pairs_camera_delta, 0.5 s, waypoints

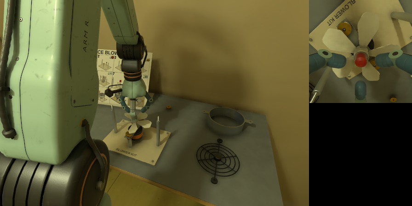R -73 42 675, 0 85 53, 1 -53 85, 46, tips 0 -31 135, 27 15 136, -27 16 136. Base. Camera 526, 0 -85 -53

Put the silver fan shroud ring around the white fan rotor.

position x=+92 y=-46 z=-4 rotation rx=-0.1 ry=+4.4 rz=+3.1 grip=+19 thumb thumb_x=+0 thumb_y=-10 thumb_z=+8 index index_x=+8 index_y=+4 index_z=+7 middle middle_x=-8 middle_y=+5 middle_z=+7 | base forward=+0 left=+0 turn_left=+0.0
